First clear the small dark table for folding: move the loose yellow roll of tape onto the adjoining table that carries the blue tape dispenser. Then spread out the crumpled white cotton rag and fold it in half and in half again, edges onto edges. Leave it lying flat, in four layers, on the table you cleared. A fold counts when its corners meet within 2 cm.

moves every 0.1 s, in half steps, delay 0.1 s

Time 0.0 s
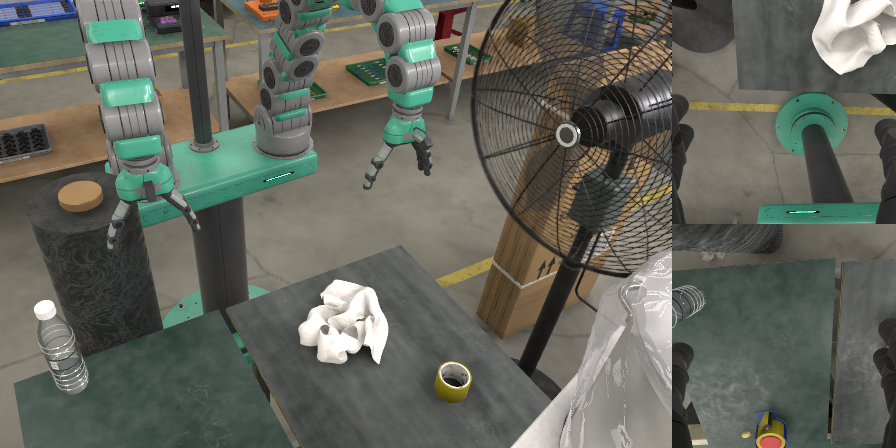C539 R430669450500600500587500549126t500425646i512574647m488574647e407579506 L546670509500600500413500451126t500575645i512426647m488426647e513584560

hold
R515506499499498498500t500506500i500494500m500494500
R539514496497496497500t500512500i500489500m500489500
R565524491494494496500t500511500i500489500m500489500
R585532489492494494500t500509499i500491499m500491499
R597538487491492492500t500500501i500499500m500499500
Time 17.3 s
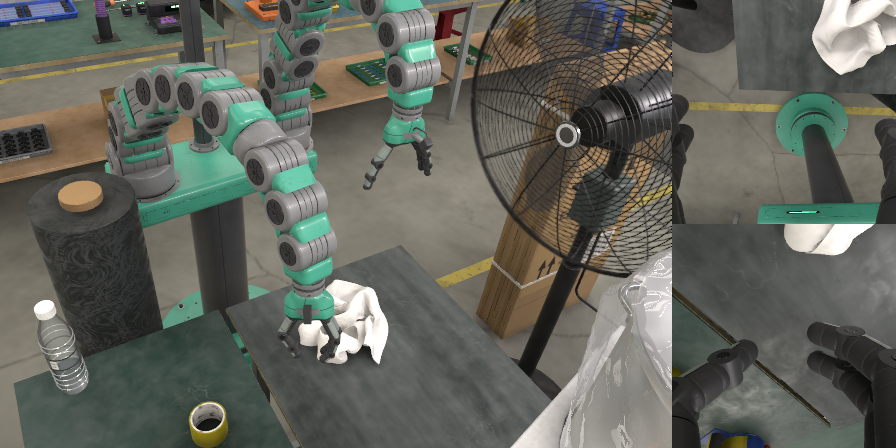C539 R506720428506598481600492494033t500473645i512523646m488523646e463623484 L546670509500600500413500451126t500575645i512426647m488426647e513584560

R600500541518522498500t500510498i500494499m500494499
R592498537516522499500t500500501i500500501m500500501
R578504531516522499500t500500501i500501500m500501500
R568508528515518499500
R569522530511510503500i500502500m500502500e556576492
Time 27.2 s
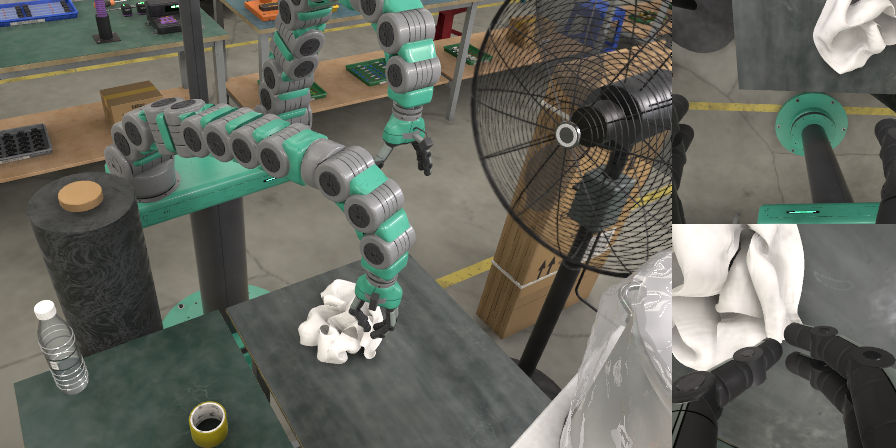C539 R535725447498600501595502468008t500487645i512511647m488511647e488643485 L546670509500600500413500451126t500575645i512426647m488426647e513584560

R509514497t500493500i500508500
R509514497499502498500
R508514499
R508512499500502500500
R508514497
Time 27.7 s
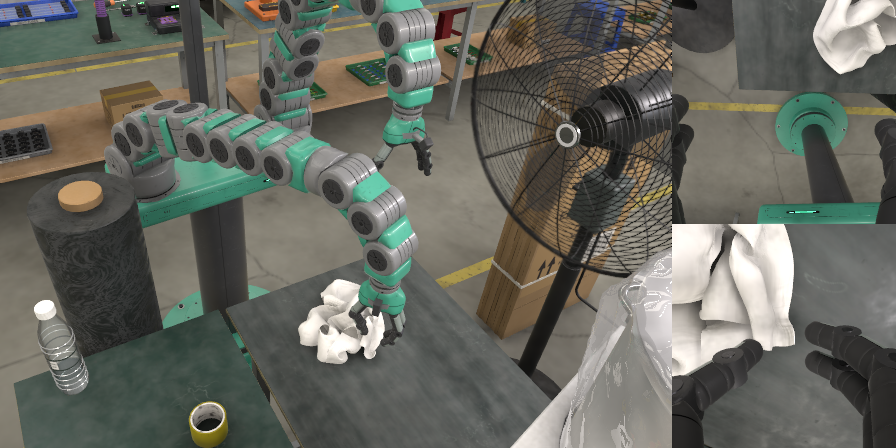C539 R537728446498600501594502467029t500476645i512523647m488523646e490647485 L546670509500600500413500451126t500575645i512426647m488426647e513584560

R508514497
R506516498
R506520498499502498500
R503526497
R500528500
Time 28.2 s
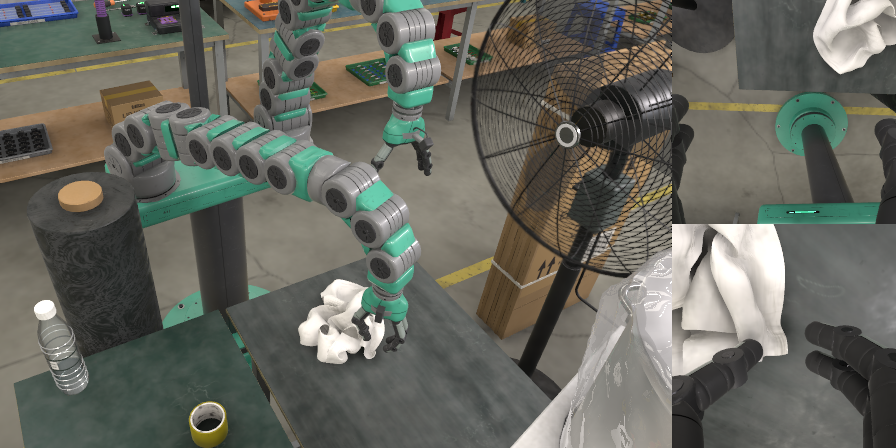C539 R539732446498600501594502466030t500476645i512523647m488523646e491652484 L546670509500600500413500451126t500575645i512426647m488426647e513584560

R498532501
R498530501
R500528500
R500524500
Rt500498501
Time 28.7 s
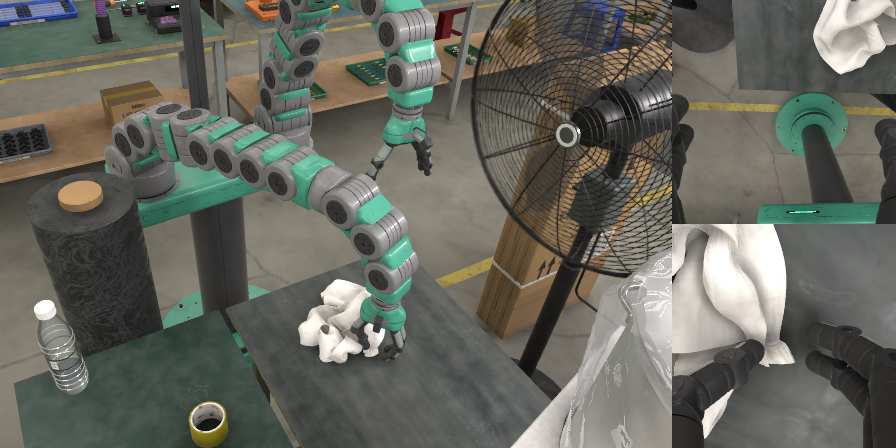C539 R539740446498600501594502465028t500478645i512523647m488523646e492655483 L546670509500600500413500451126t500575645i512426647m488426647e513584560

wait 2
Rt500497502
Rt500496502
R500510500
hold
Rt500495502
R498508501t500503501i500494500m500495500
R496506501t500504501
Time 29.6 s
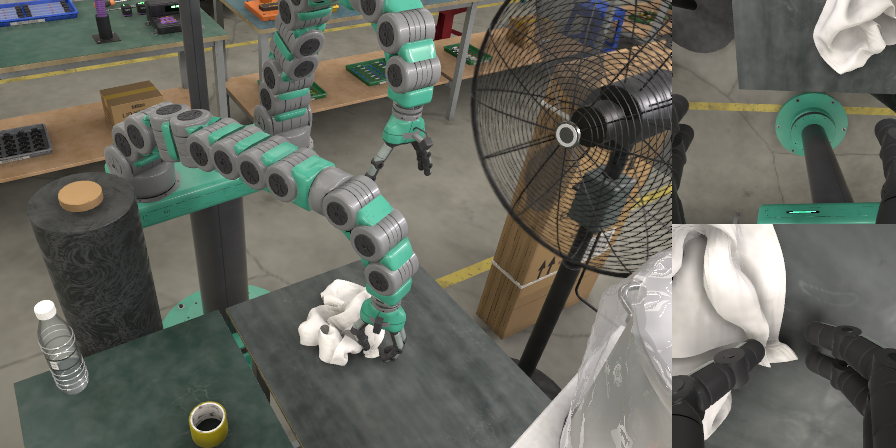C539 R539740446498600501594502465028t500477645i512523647m488523646e492656483 L546670509500600500413500451126t500575645i512426647m488426647e513584560

R494504502
Rt500504500i500494500m500495500
R496504501t500505500i500494500m500495500
R494504502t500500501i500494500m500495500
R494504502t500499500i500494499m500495500
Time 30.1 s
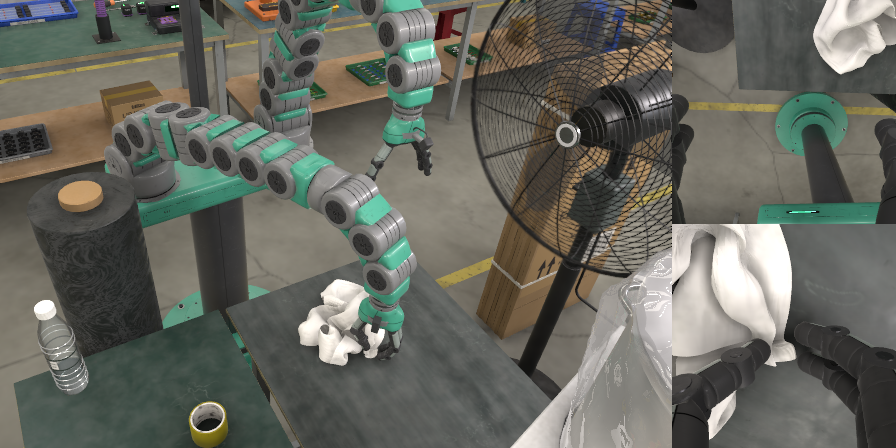C539 R537740446498600501594502465016t500482645i512514647m488516647e491654483 L546670509500600500413500451126t500575645i512426647m488426647e513584560

R494504502i500494500m500495500
R493502504i500494500m500495500
R493502504i500495500m500495500
R494502502i500494500m500495500
R496502499i500494500m500495500
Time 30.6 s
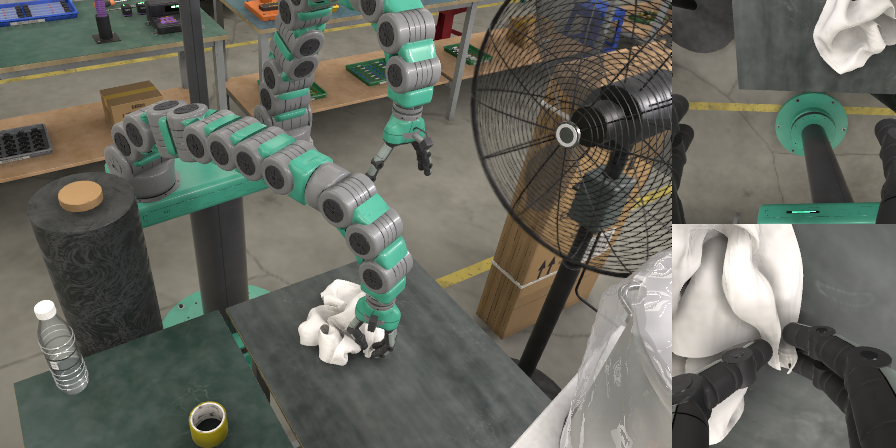C539 R536740447498600501594502465008t500483645i512507647m488510647e490652484 L546670509500600500413500451126t500575645i512426647m488426647e513584560

R496502501m500494500
R496504501m500494500
Rm500497499
R498506501t500506499i500493497m500496498
Rt500512496i500489495m500492495
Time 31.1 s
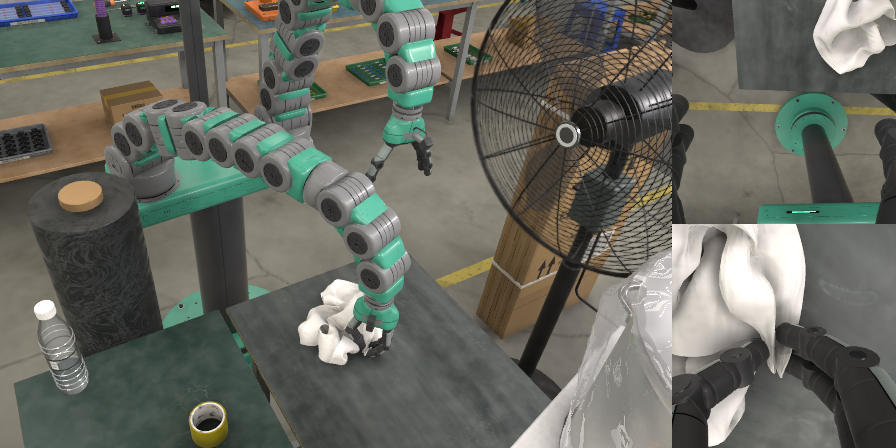C539 R535740447499600501594501465004t500481645i512502648m488503647e489651484 L546670509500600500413500451126t500575645i512426647m488426647e513584560

Rt500515494i500487493m500489494
Rt500515494
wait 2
R498488501 L500500500496506501500t500494500i500506500m500506500
R498468501 L498502501490512501500t500489500i500511500m500511500
R501452502 L499502503488516502500t500488500i500512500m500512500
R499446503 L497500503486516502500t500490500i500511500m500511500
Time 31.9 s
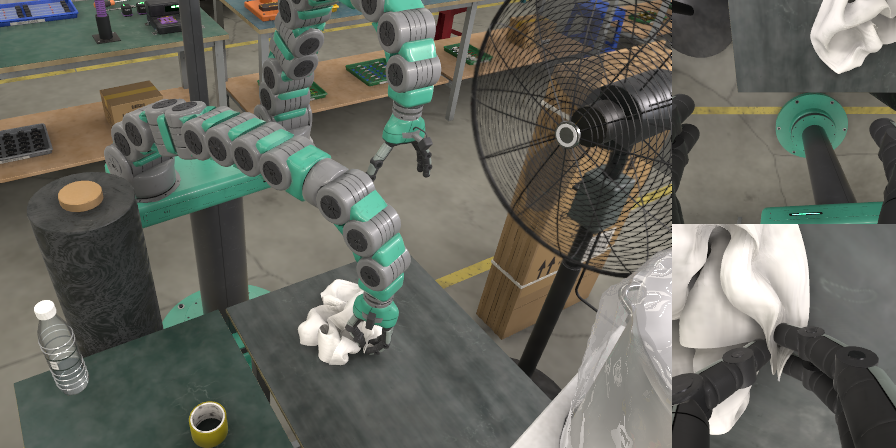C539 R535738447499600501594502465001t500483645i512501647m488503646e489649484 L546670508499600497411498455120t500569646i512432647m488432647e514584562

R494444502 L496500501488514502500t500493500i500511500m500511500
R491442503 L493502498489512499500t500495500i500511500m500511500
R487444506 L494506500490510501500t500495500i500511500m500511500
R484446508500502500500 L492506501490512501500t500494500i500511500m500511500
R480446509500504500500 L492506501486518502500t500492500i500511500m500511500
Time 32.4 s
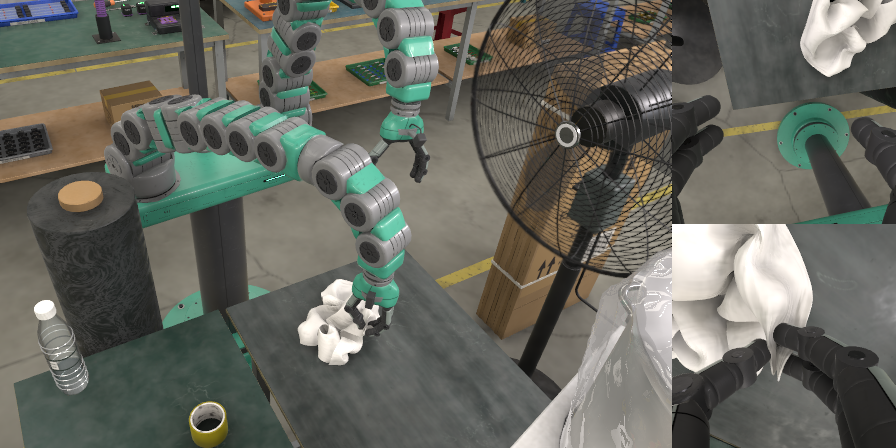C539 R533723448499600501594501465001t500483645i512501647m488503646e486639486 L545671508497599487406493467091t500557646i512449647m488449647e515582569

R474440511497508499500 L489508499482524502500t500492500i500511500m500511500
R465422516497510499500 L486510502478526503500t500491500i500512500m500512500
R458406518499510498500 L481512500478526503500t500491500i500512500m500512500
R454400521499510498500 L479512501478526503500t500491500i500512500m500512500
R453400522499510498500 L478516499478526503500t500491500i500506500m500506500
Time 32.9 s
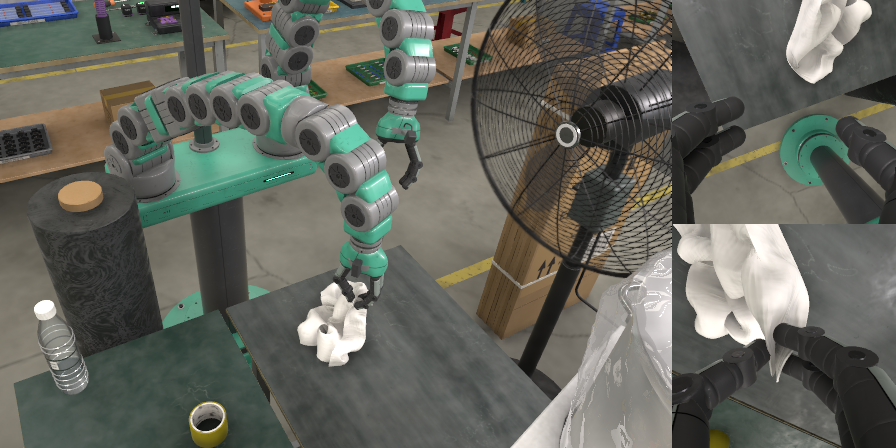C539 R526705451501600499591499459001t500483645i512501647m488503646e478622492 L541673508491596472402487488062t500545646i512466647m488466647e520583580

R452396520497510499500 L479516501478526503500t500489500i500506500m500506500
R452398520499508498500 L480512498478526503500t500488500i500504500m500504500
R450398521499508498500 L478514499478526503500t500495500i500502500m500502500
R446402522499510498500 L477518499480528502500t500493498i500507498m500507498
R443404525497510499500 L476518497478526503500t500496500i500501500m500501500
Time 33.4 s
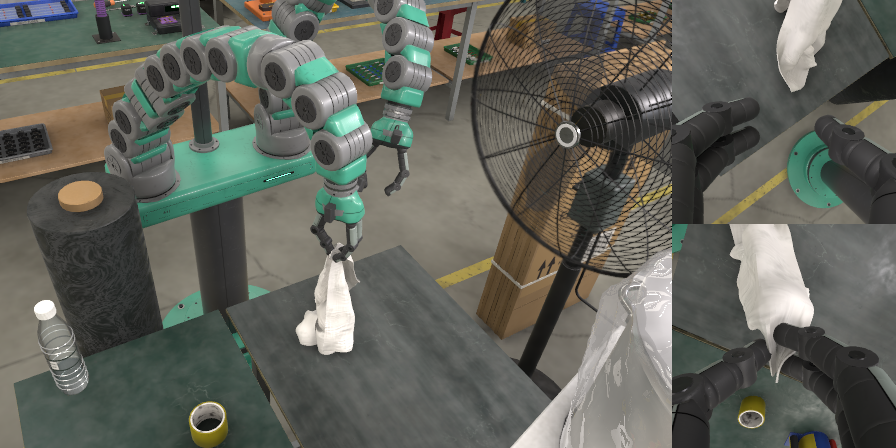C539 R513679457504600497588495452001t500483645i512501647m488503646e463601500 L535677507480588458402485514038t500530646i512475647m488475647e529589591

R437408527500510500500 L474518498478526503500t500495499i500503499m500503499
R434410528500510500500 L470522499480526502500t500490497i500506498m500506498
R432414529499510498500 L468524498480526502500t500499500i500498500m500498500
R430416531497510499500 L467522496480526502500t500501501i500497501m500497501
R428416532499510498500 L469522496478526503500
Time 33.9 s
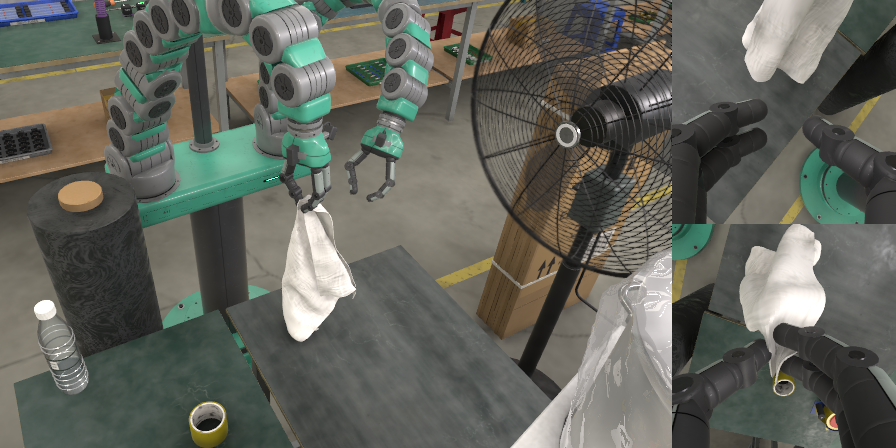C539 R497655464505600494583492445001t500483645i512501647m488503646e447584511 L528682507467579448409488540024t500522644i512481645m488481645e539600599

R428416532499510498500 L469522496478526505500
R428416532499510498500 L468522498480526504500
R432418529497508499500 L468522498482524502500
R437422527497508499500 L470522497482522502500e523548501
R449438523500508500500 L476518497484520503500e518536496
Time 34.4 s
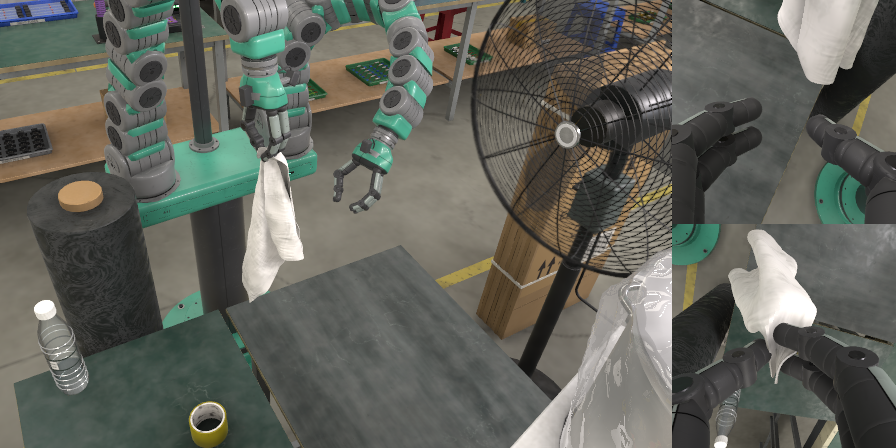C539 R478633472508599491578489438001t500483645i512501647m488502646e429570523 L519687505452567444421495561031t500525646i512477647m488477647e548615603

R461454517 L482512497488516502500e513524496
R477474508 L491506499
R492492503501502502500 L496502499498502501500
R500500500
hold
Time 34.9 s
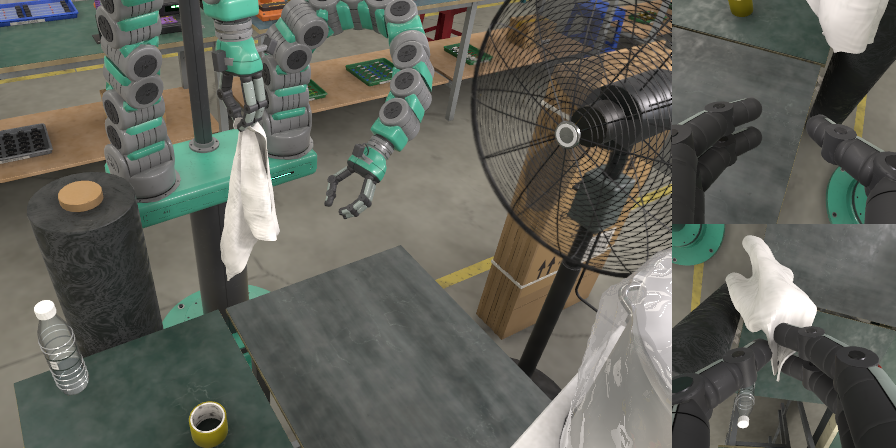C539 R470623476508599491575488435001t500483645i512501647m488502646e422566527 L515690505445562443428500570031t500525646i512477647m488477647e551621602

hold
hold
hold
hold
hold
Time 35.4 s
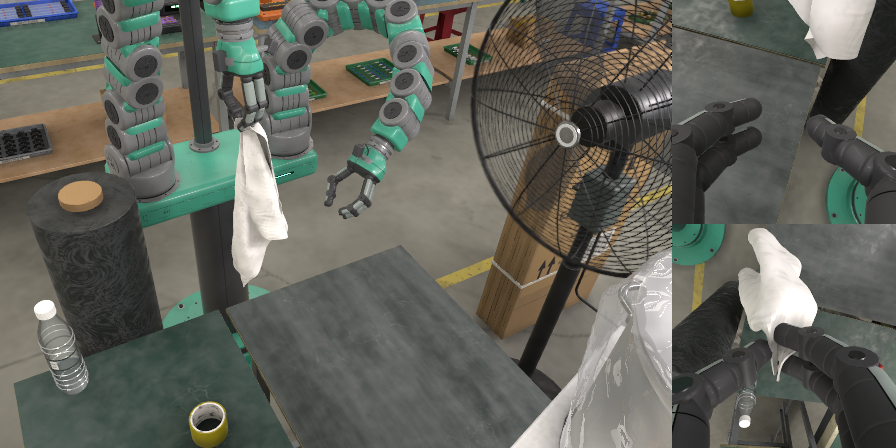C539 R470623476507599491575488435001t500483645i512501647m488502646e422566527 L515690505445561443428500570031t500525646i512477647m488477647e551621602

hold
hold
hold
hold
hold
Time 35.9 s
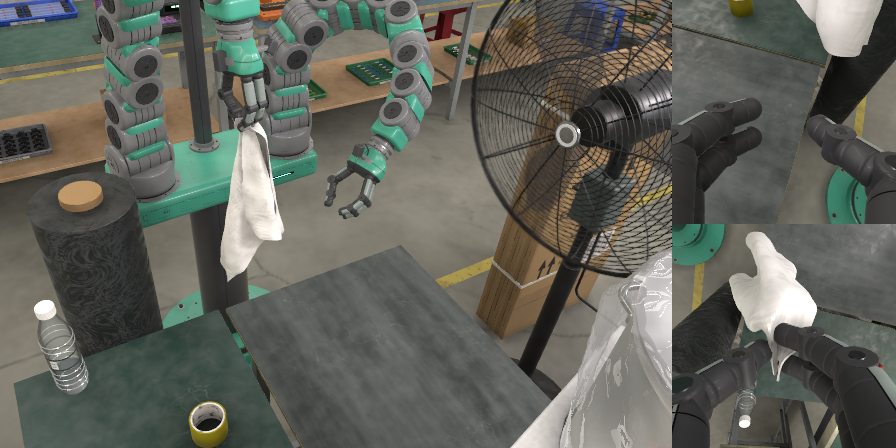C539 R470623476507599491575488435001t500483645i512501647m488502646e422566527 L515690505445561443428500570031t500525646i512477647m488477647e551621602

hold
hold
hold
hold
hold
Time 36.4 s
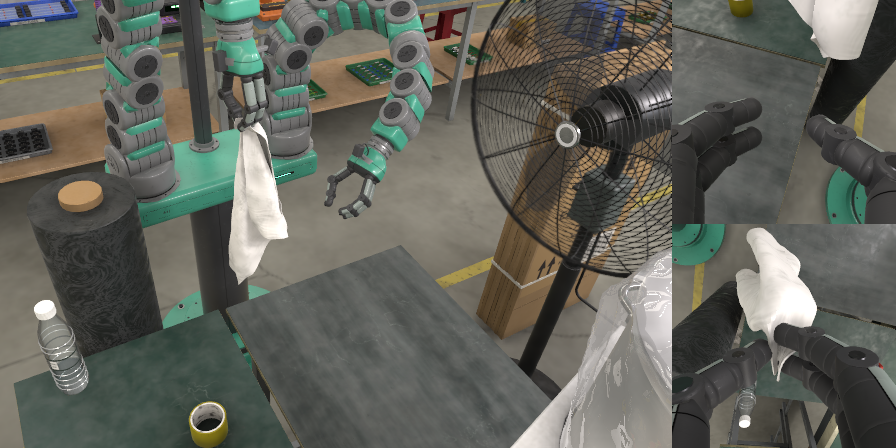C539 R470623476507599491575488435001t500483645i512501647m488502646e422566527 L515690505445561443428500570031t500525646i512477647m488477647e551621602

hold
hold
hold
hold
hold
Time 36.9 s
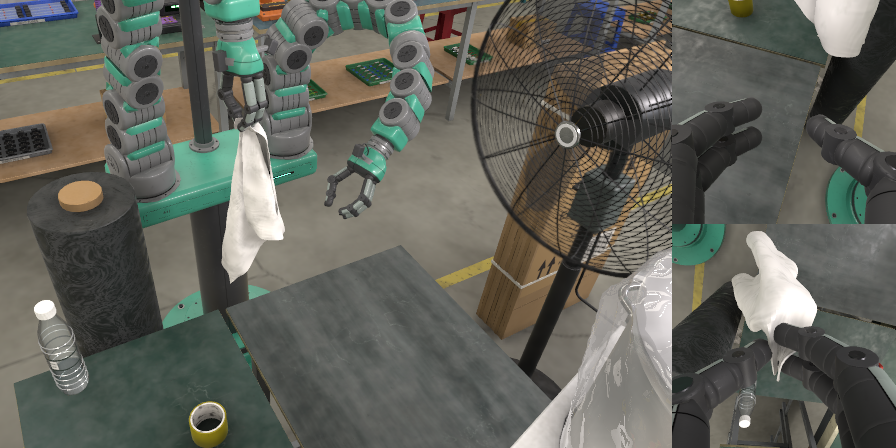C539 R470623476507599491575488435001t500483645i512501647m488502646e422566527 L515690505445561443428500569031t500525646i512477647m488477647e551621602

hold
hold
hold
hold
hold
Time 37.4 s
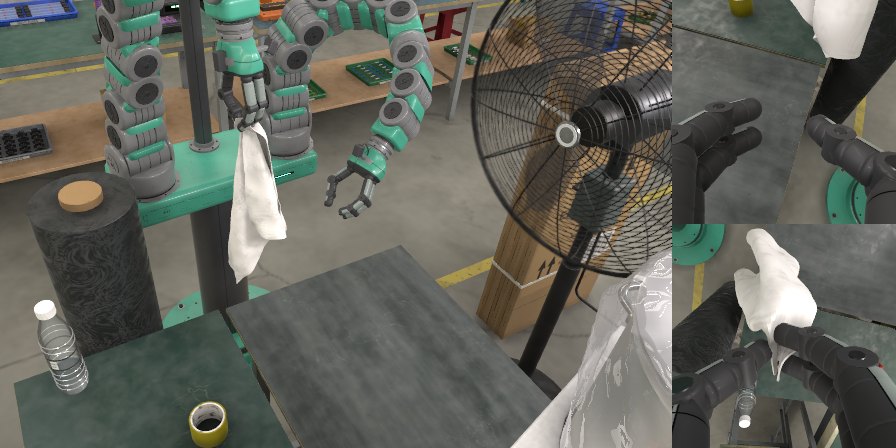C539 R470623476507599491575488435001t500483645i512501647m488502646e422566527 L515690505445561443428500569031t500525646i512477647m488477647e551621602

hold
hold
hold
hold
R500500500500490500500 L494506496499502503500
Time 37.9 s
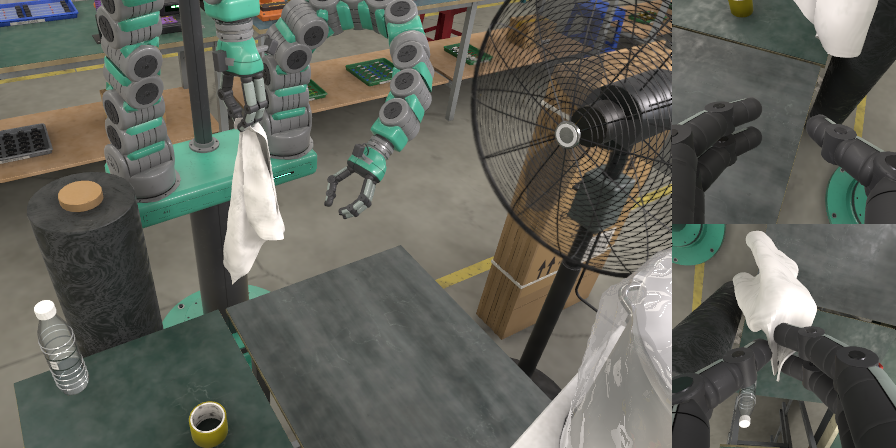C539 R470623476507599491575488435001t500483645i512501647m488502646e422566527 L515690505445561443428500569031t500525646i512477647m488477647e551621602

R500500500498478501500 L490514489497504505500e508516485
R500500500497468503500 L484522482494504506500e509522476
R500500500497462503500 L480526477492504509500e511528471
R500500500497458503500 L479528475492506509500e513534468
R500500500497456503500 L479528473492506509500e512536467
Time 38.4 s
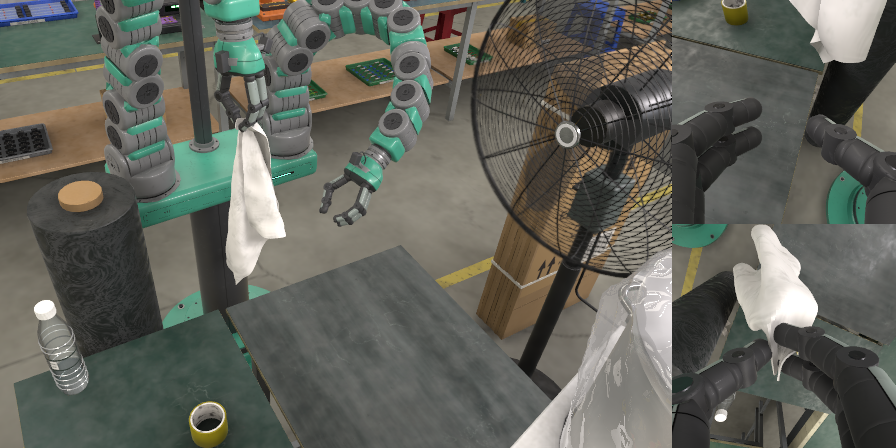C539 R470623476508599491587489452001t500483645i512501647m488502646e422566527 L512694501441557443430499572031t500525646i512477647m488477647e553626598

R500500500497456505500 L477528474490506509500e510538467
R500500500497456505500 L477530476491506511500e510540467
R500500500497456503500 L477530474493504511500e508540466
R500500500497456503500 L477528474492504509500e507538464
R500500500497456503500 L479528475492506509500e505538465
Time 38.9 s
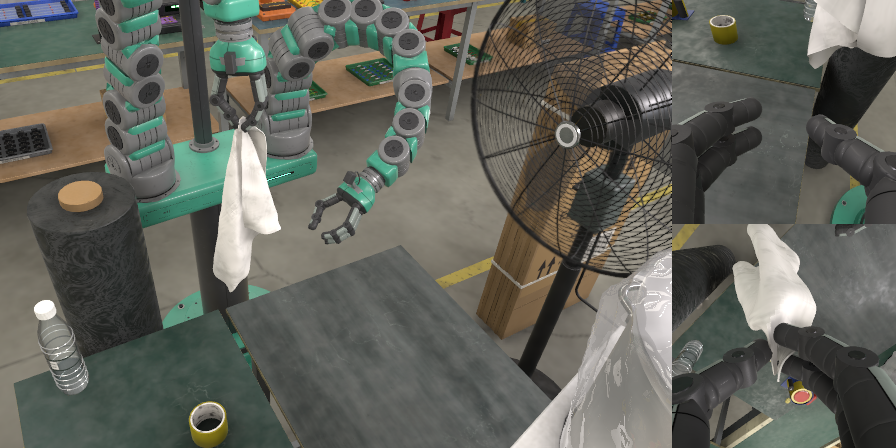C539 R470623476508599491599491490001t500483645i512501647m488502646e421566526 L506701495433547442434498575031t500525646i512477647m488477647e556636589

R500500500497456505500 L480528477490506509500e505538463
R500498500497456505500 L480524477490506509500e503534465
R500500500495456504500 L480524479492506509500e503534463
R500500500495456504500 L482524478492506509500e500532462
R500500500497456503500 L482522477492504509500e499530460
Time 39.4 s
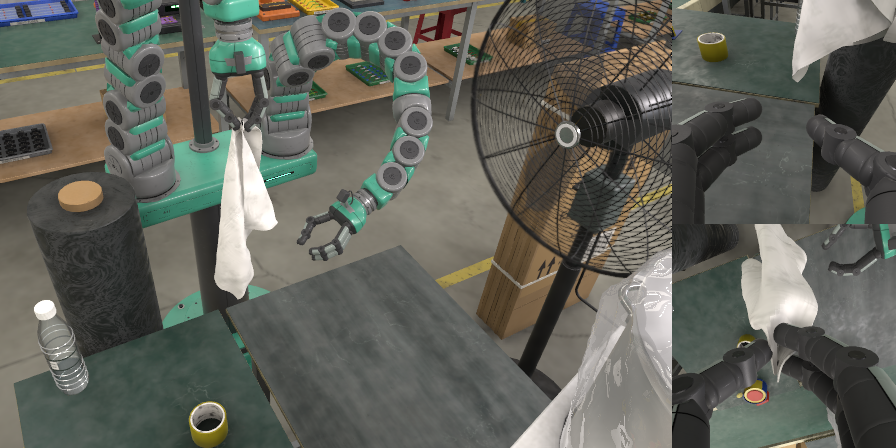C539 R470623476508599492597495526001t500484645i512501647m488502646e421566525 L500707489427537443438499579031t500525646i512477647m488477647e557645579

R500500500497456503500 L471526470492504509500e494530449
R500500500497456503500 L461530464494504508500e485530435
R500500500497456505500 L455530460494504508500e479526429
R500500500497456505500 L456528458494504506500e477522430
R500500500497458503500 L460526463496502506500e477520436
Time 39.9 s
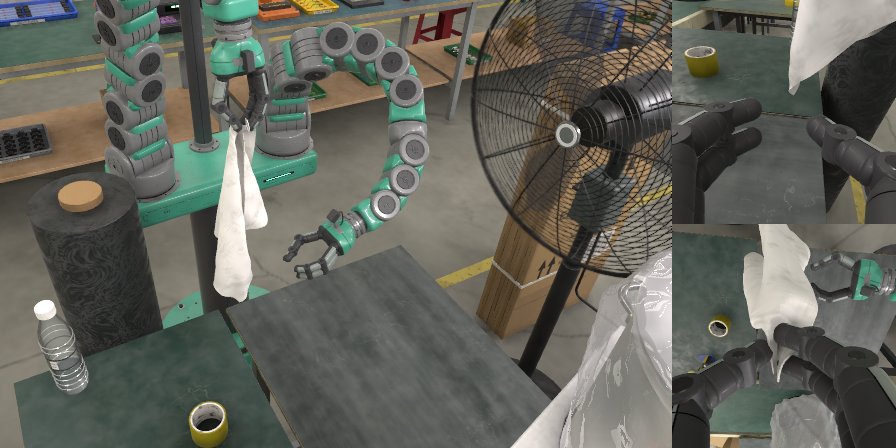C539 R470623476508599492576499565001t500484645i512501647m488502646e420567525 L492714480421527445443499582031t500525646i512477647m488477647e554653565

R500498500497462503500 L464518468496502506500e476518447
R500500500497470503500 L473514475e482514459
R499500498498478501500 L479510482497502503500e486512469
R500500500498488501500 L491506490e493506485
hold
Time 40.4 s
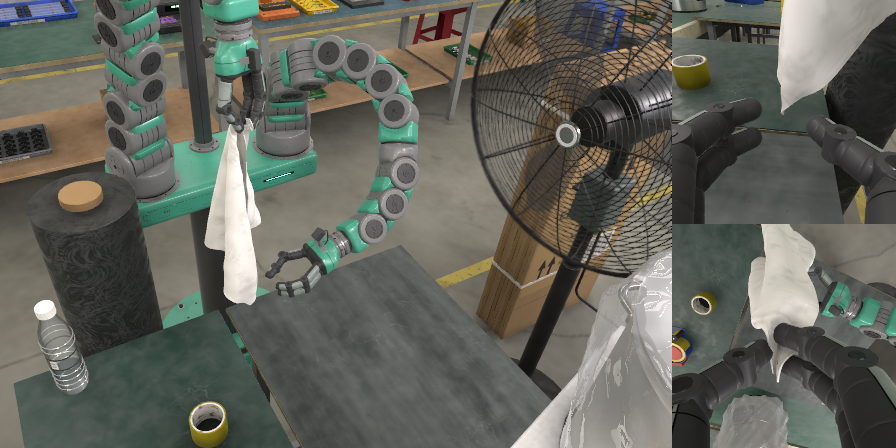C539 R470623476509599491553503585001t500484645i512501647m488502646e420567524 L483719473418521446445499583031t500525646i512477647m488477647e549657551

L500500500
hold
hold
hold
hold
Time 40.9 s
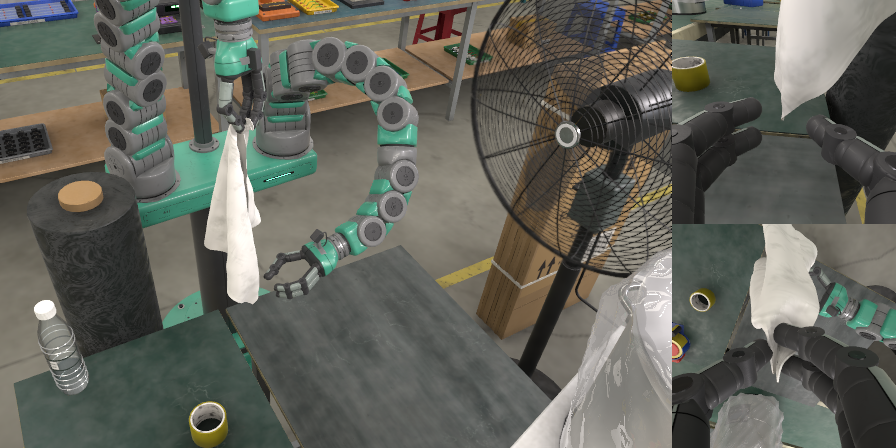C539 R470623476508599491552503586001t500484645i512501647m488502646e420567525 L483719472418521446445500583031t500525646i512477647m488477647e548657550

hold
hold
hold
hold
hold
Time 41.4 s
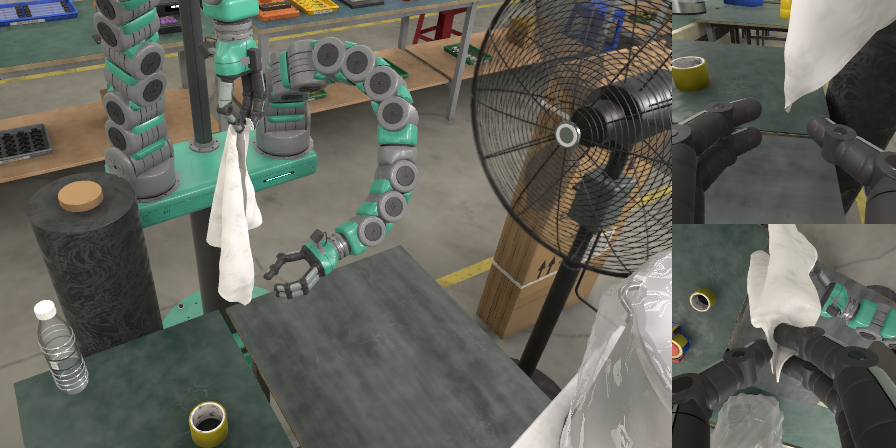C539 R470623476508599491552503586001t500484645i512501647m488502646e420567525 L483719472418521446445500583031t500525646i512477647m488477647e548657550

hold
hold
hold
hold
hold
